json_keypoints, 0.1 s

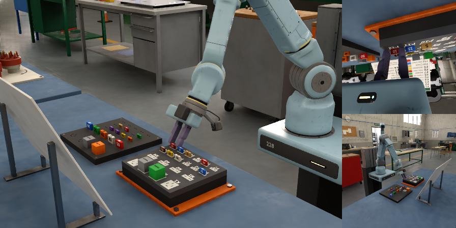R 557 -51 63, 56 1 -83, -1 100 0, 20. Base. Camera 1204 792 537, -56 -75 -35, -80 60 -2
{"arm": {"points": [490.6, -52.1, 162.5, 557.6, -71.1, 62.8, 557.3, -31.2, 62.9]}, "base": [0.0, 0.0, 0.000]}

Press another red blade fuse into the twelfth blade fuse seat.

{"arm": {"points": [490.3, -52.3, 162.8, 557.6, -77.8, 63.3, 557.1, -25.0, 63.4]}, "base": [0.0, 0.2, 0.000]}
